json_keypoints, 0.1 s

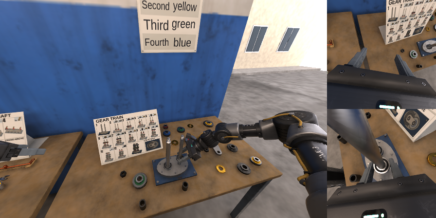R 534 -200 875, 12 70 -71, 99 -17 0, 43. L 509 412 1116, 59 -26 -77, -40 -92 0, 80. Base. Head -11 30. Camera 138 -18 1451, 85 -17 -50, -20 -98 0
{"right": {"points": [519.4, -283.6, 960.0, 502.8, -194.3, 875.4, 564.8, -205.2, 875.2]}, "left": {"points": [438.5, 443.3, 1208.0, 488.8, 366.6, 1116.0, 528.9, 458.2, 1115.8]}, "base": [0.0, 0.0, 0.000], "head": [-0.199, 0.522]}

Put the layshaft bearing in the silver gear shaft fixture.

{"right": {"points": [518.8, -283.3, 927.1, 511.9, -195.8, 842.3, 555.7, -203.6, 842.3]}, "left": {"points": [439.0, 443.2, 1208.0, 489.4, 366.4, 1116.0, 529.5, 458.0, 1115.9]}}
